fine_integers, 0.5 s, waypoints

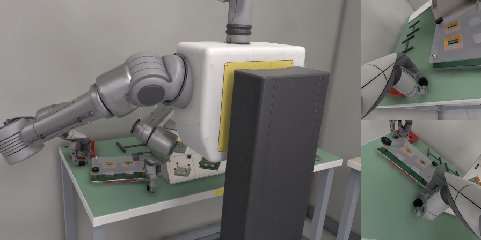R 318 118 18, 1 0 -100, 97 -24 1, 11, tips 15 31 134, 16 69 136, 7 47 76, -11 43 68. L 615 285 16, 0 0 -100, -32 95 0, 9, tips 16 -34 134, 17 -72 136, 7 -47 76, -10 -43 69. Base. Camera -638 564 589, 83 -48 -30, -49 -87 4
31797,11754,1760,24648,19382,39,1099,1532,3090,13412,1638,6904,13565,723,4713,7649,-1068,4333,6799,61544,28539,1641,5013,-31013,-24,934,1580,-3378,13405,1653,-7180,13551,711,-4683,7642,-1049,-4346,6874,0,0,0

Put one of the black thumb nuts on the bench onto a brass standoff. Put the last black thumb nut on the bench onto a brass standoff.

31699,11797,2197,24646,19376,40,0,1531,3982,13211,1741,6016,13264,731,4725,7148,-1067,4438,6290,61514,28503,2058,5014,-31009,-30,0,1560,-4176,13238,1731,-6297,13358,720,-4689,7058,-1048,-4450,6301,1,0,-2
